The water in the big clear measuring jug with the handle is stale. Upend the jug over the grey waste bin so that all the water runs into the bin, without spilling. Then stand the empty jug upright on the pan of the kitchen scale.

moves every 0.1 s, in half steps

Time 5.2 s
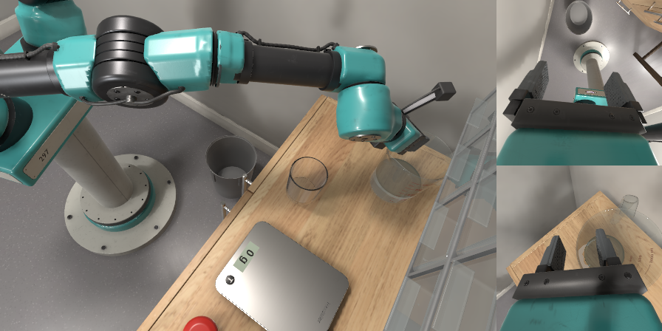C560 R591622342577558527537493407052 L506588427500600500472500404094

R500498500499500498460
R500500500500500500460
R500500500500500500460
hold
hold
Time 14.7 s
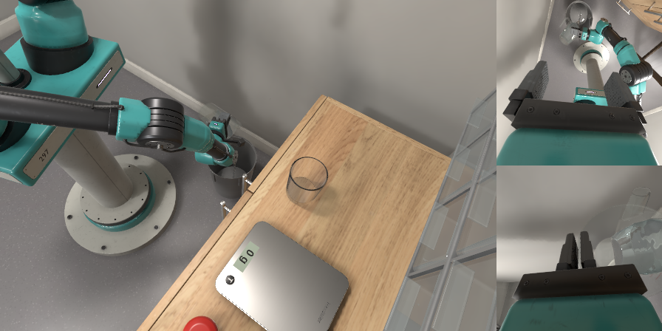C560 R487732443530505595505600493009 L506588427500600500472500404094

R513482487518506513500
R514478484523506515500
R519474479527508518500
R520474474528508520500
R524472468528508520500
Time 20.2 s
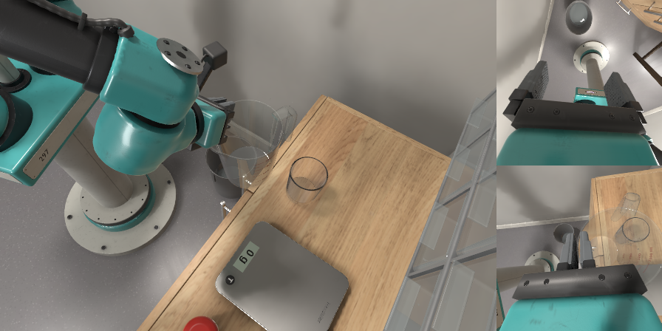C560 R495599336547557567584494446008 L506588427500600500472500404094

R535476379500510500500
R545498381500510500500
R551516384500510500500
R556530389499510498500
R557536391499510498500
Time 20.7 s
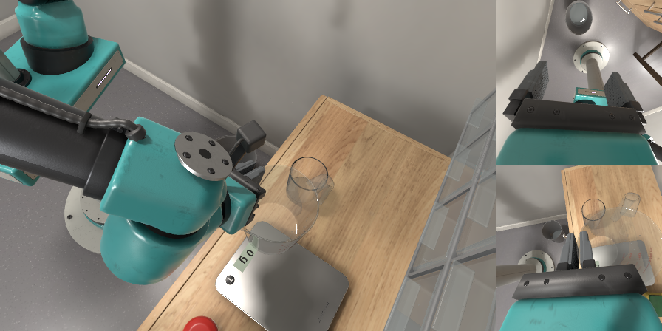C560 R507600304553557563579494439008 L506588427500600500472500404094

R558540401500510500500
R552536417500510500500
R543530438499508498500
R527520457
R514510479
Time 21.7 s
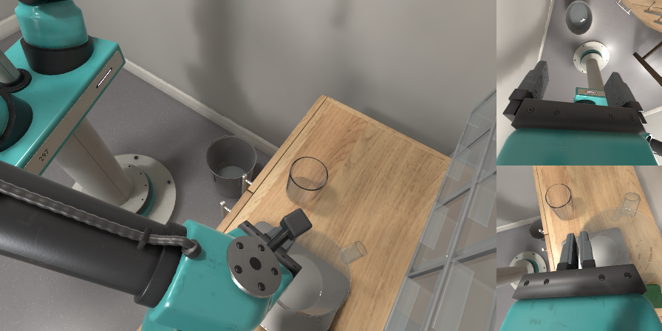C560 R519611283556559558574494434008 L506588427500600500472500404094

R501532497492500506500
R501532497496500504500
R502526499
R500512500498500501500
hold
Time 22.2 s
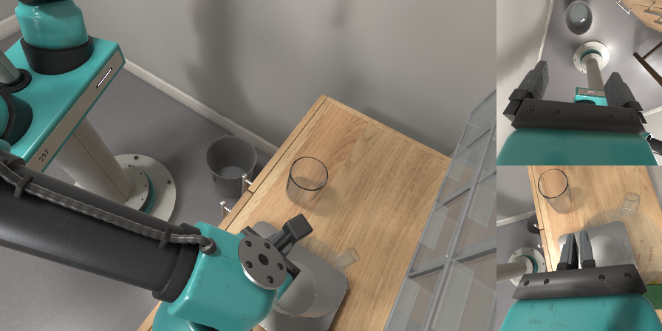C560 R520617282554563556575494434008 L506588427500600500472500404094

hold
hold
R502502499500500500536
hold
hold
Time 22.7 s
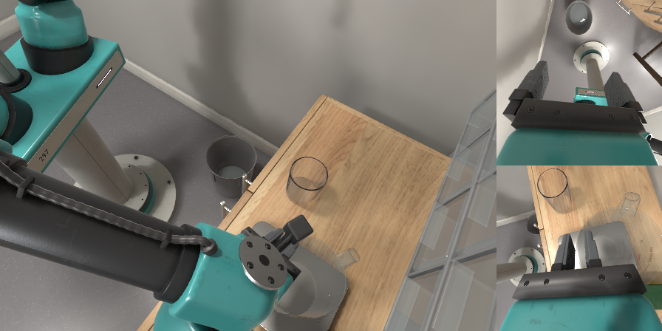C560 R520617282554563556575494434024 L506588427500600500472500404094

hold
hold
hold
hold
hold
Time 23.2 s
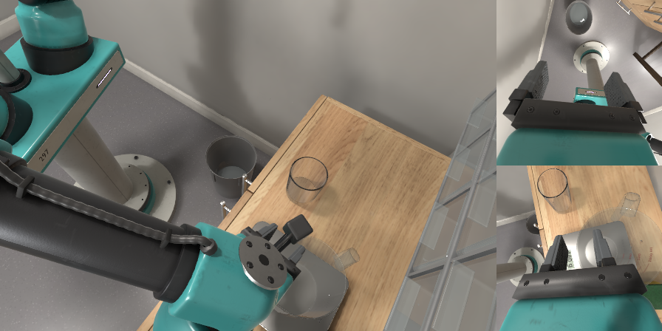C560 R520617282554563556575494434044 L506588427500600500472500404094

R496494496
R487484487
R476470474
R463456463
R451446457
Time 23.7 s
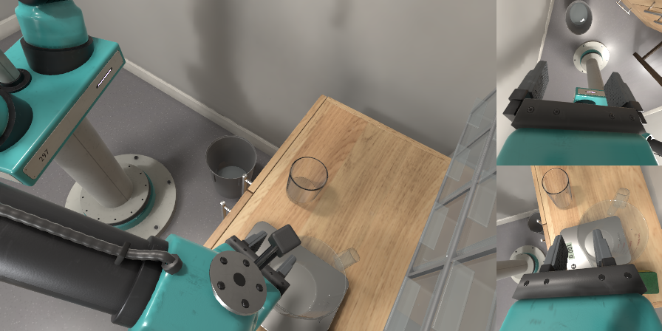C560 R515611277554563556575494434044 L506588427500600500472500404094

R443442462
R437444474
R435446491
R442458505
R454468510
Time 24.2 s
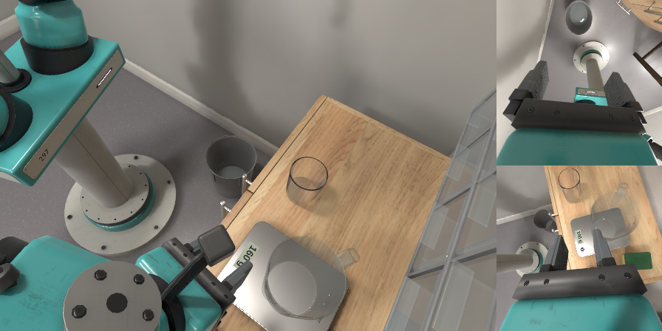C560 R497596272555563556574494434044 L506588427500600500472500404094

R471482508
hold
hold
hold
hold
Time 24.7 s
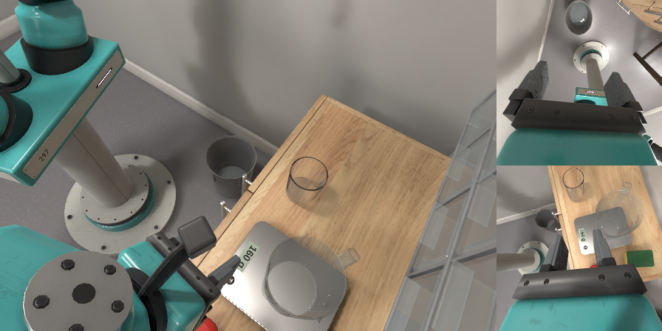C560 R495594273554563556575494434044 L506588427500600500472500404094

hold
hold
hold
hold
hold
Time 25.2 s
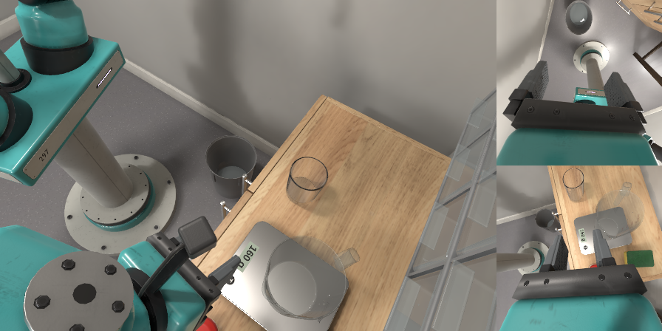C560 R495594273554563556575494434044 L506588427500600500472500404094

hold
hold
hold
hold
hold
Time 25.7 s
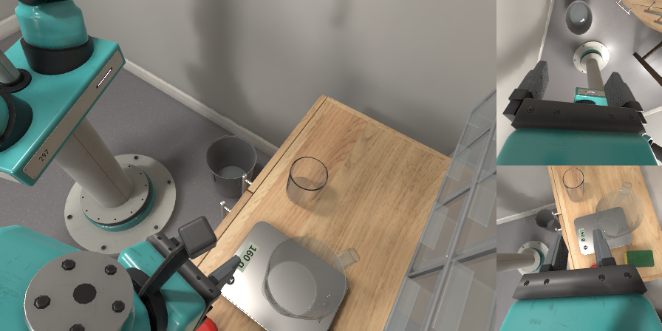C560 R495594273554563556575494434044 L506588427500600500472500404094

hold
hold
hold
hold
hold
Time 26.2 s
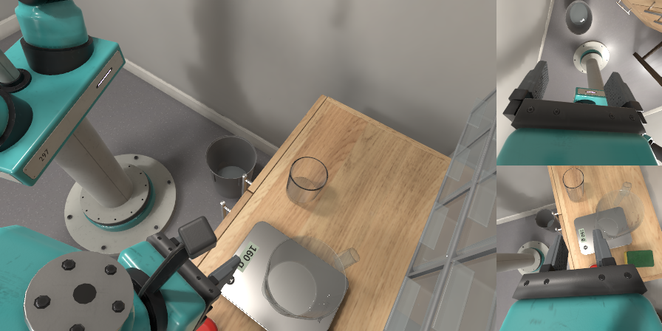C560 R495594273554563556575494434044 L506588427500600500472500404094

done
